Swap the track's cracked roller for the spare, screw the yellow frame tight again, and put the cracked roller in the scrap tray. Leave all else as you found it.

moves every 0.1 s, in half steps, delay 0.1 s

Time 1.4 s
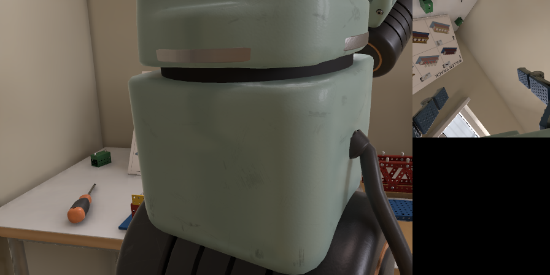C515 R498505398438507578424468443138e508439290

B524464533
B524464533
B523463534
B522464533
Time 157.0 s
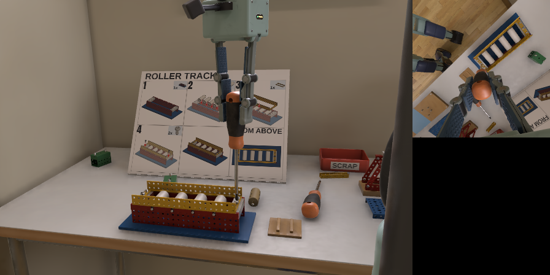C515 R510530405499600500432500574031e581451354

R499508502499612497500
R500508500499616497500
R500508500501614498500
R501508498499614497500
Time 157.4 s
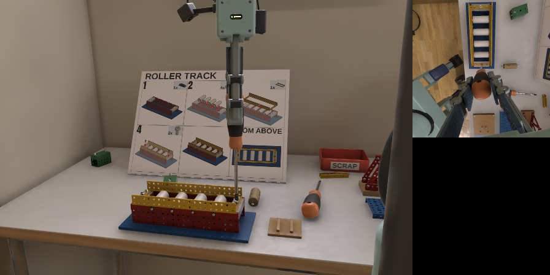C515 R510531406499600500522500598031e563442338

R500508500499616497500
R501508498499614497500
R501506498499616497500
R501506498498614499500
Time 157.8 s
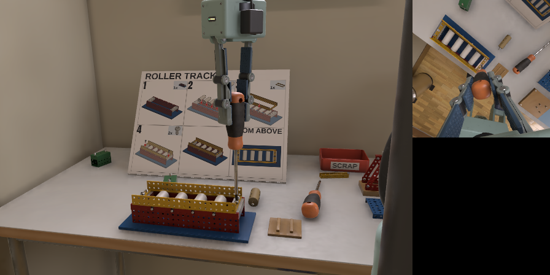C515 R510531406500600500584500555031e553441332

R501506498497612501500
R501506498497614501500
R499506497497612501500
R499506497499612502500
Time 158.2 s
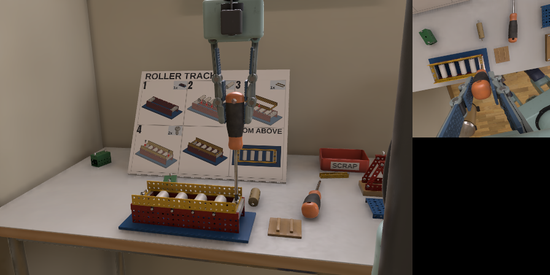C515 R511531406500600501596500472031e551440331

R498506499499614502500
R498506499499614502500
R499506502499614502500
R498506499500612500500
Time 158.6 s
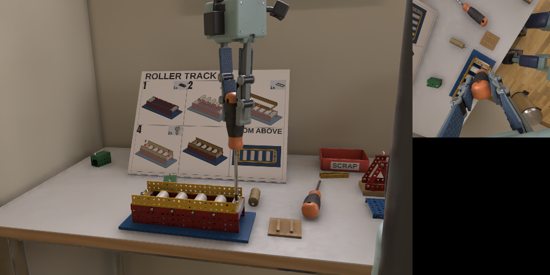C515 R511531406500600500541500409031e550440330

R500504500500608500500
R500494500499566502500
R499484502501514503500
R497486501502456501500
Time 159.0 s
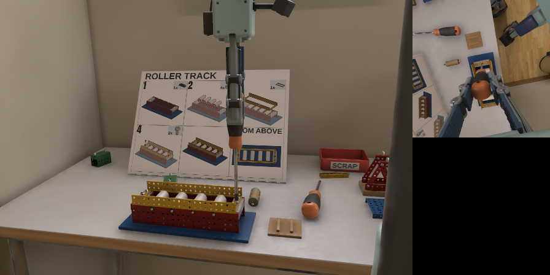C515 R511530406500600500482500402031e550440330

R500494500500410500500
R499500502500390500500
R499500502500388500500
R498500499500388500500
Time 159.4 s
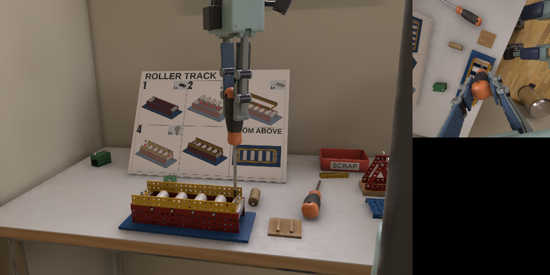C515 R511529406500600500547500412031e550440330

R498500499500388500500
R500500500502388501500
R500500500502386501500
R498498499500388500500
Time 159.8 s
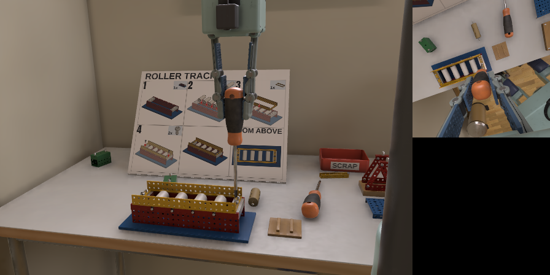C515 R510529406500600501598500478031e550440329

R498500499500386500500
R500500500500386500500
R501500498500386500500
R501500498500386500500
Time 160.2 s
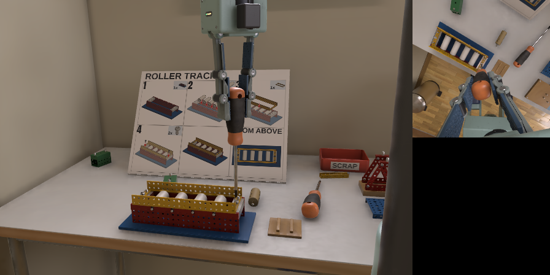C515 R510529406500600500573500568031e550440330

R499500497500386500500
R500498500500388500500
R500498500500388500500
R501500498500386500500
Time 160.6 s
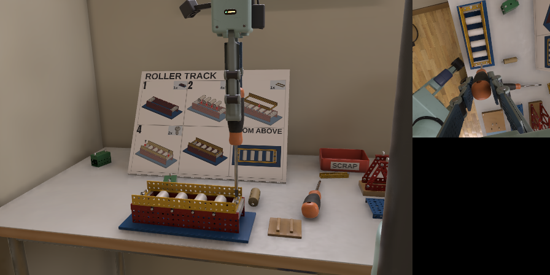C515 R510529406500600500506500600031e550440330

R501500498502386501500
R502500501501388503500
R502500501500388500500
R500500500500386500500
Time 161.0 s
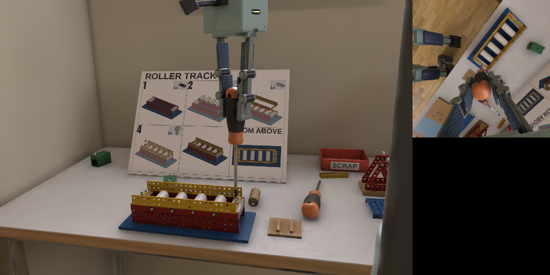C515 R510529406500600500428500569031e549440329

R500500500500396500500
R502500501502436501500
hold
R501498498500496500500
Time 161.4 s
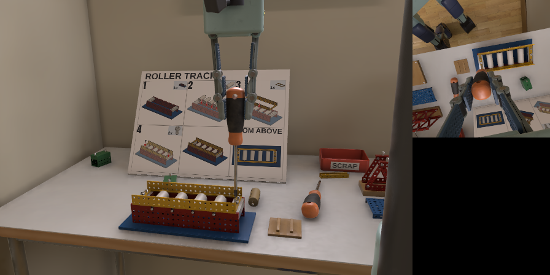C515 R511529406500600500401500515031e549440329

hold
hold
R498512499
R499522497500508500500
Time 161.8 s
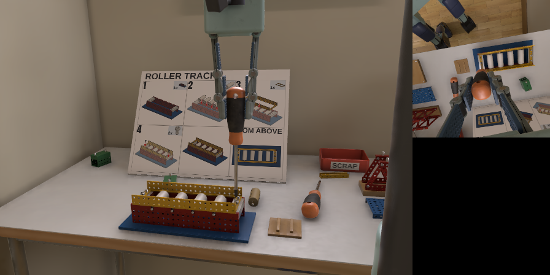C515 R511530406500600500401500514031e550440329

R501516498500548500500
R501512498498592499500
R498512499498612499500
R498512499497614501500
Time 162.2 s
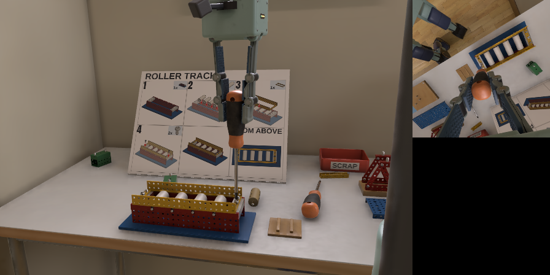C515 R511530405500600501418500557031e549440329

R498512499497614501500
R498512499497616501500
R498512499497616501500
R500512500497616501500
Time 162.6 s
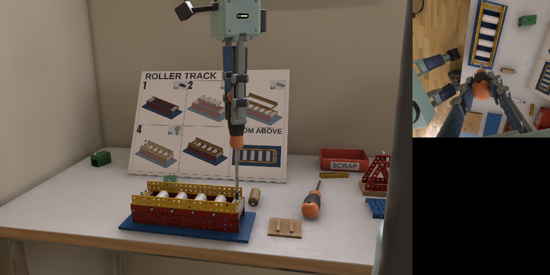C515 R510530405500600500490500599031e550440330

R500512500497616501500
R498512499499614502500
R498512499500612500500
R500512500497614501500
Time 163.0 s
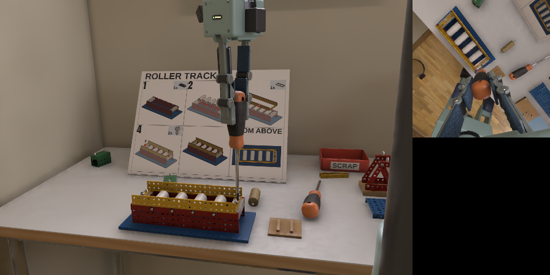C515 R510530406500600501577499564031e550440330

R501512503497614501500
R500512500499616502500
R500512500500616500500
R500512500499616502500
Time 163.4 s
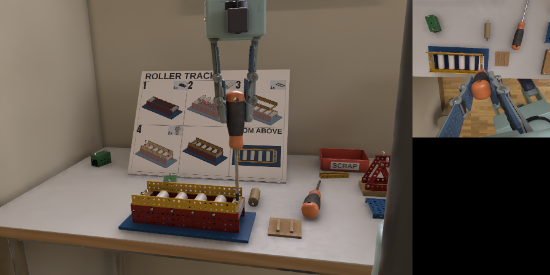C515 R511530406500600500600500494031e550440330

R500512500499614502500
R500512500500614500500
R500512500500614500500
R500512500499616502500
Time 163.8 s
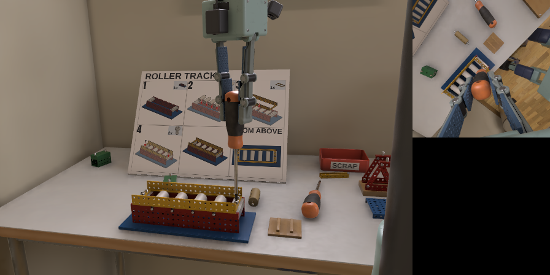C515 R511530406501600500560499420031e550440331

R501512498502614501500
R498510499502606501500
R500500500500566500500
R499492502500514500500
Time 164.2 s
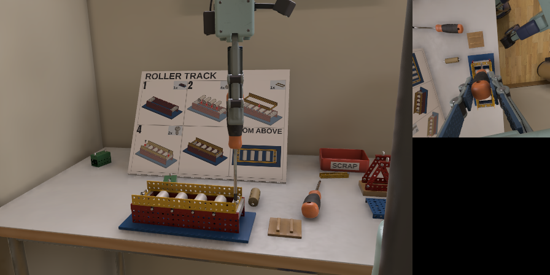C515 R511530406500600500485500401031e550440330

R500488500502456501500
R500492500502410501500
R499498502500392500500
R499502502500388500500
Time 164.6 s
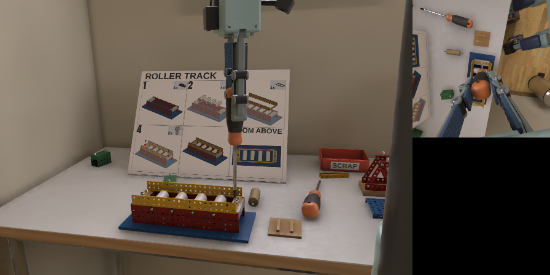C515 R511529406500600501527501404031e549440329

R500500500499386502500
R498500499499386502500
R498500499500388500500
R498500499502388501500
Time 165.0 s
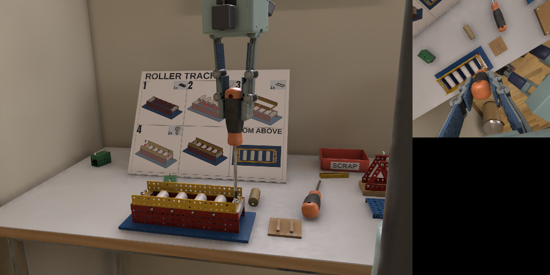C515 R510529406500600500595500468031e550440330

R500498500502386501500
R500500500500386500500
R500500500500388500500
R501500498500388500500
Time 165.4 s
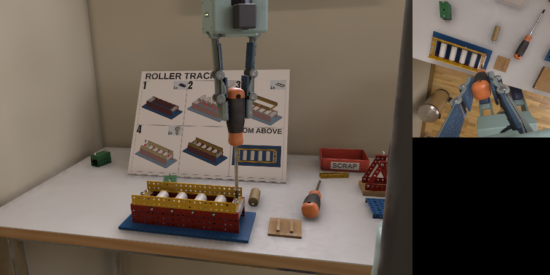C515 R510529406500600500591500542031e550440330

R499500497500388500500
R498500499500386500500
R500500500502386501500
R503500499501386503500
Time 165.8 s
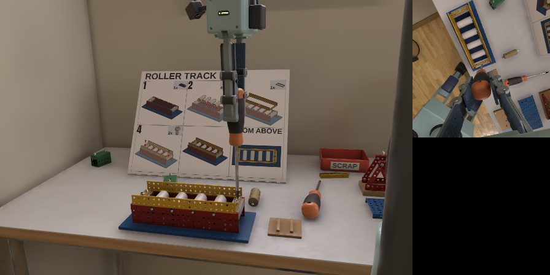C515 R510529406500600500517500599031e549440329

R501498498500388500500
R500500500500388500500
R500500500500388500500
R503500499502386501500
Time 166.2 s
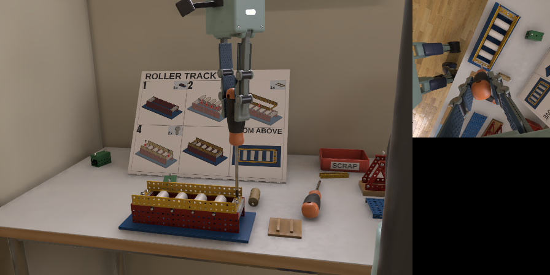C515 R510529405500600499444501583031e550440329

R503500499502388501500
R500500500500394500500
R500500500500436500500
hold
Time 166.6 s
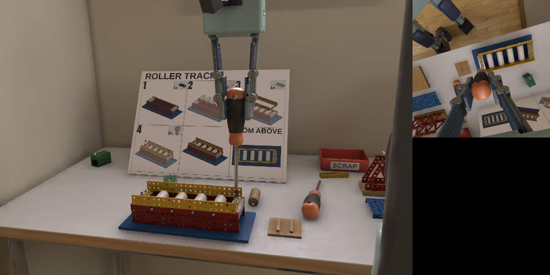C515 R511529405500600500401500516031e549440329

R500498500500496500500
hold
R500500500
R500502500
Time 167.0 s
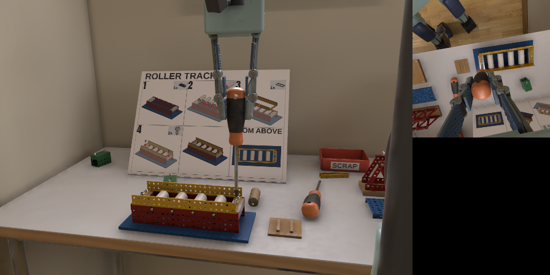C515 R511529405500600500401500514031e549440329

R501512498
R499520497499508502500
R499514497499548502500
R498506499498590499500
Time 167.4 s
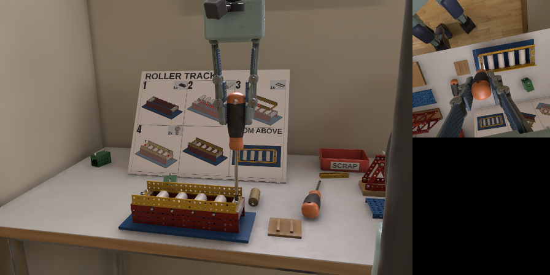C515 R511531405500600500402500522031e550440330

R498506499498610499500
R498506499498616499500
R500506500498616499500
R499506502497612501500
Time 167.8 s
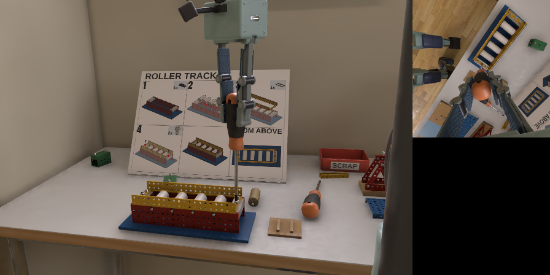C515 R510531405500600500449500586031e549440329

R500506500497614501500
R498506499498616499500
R500506500498614499500
R500506500497616501500
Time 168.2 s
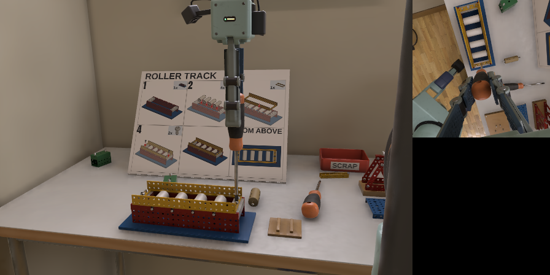C515 R510531405500600501533500594031e549440329

R502506501497614501500
R500506500498614499500
R500506500498614499500
R501506498497614501500
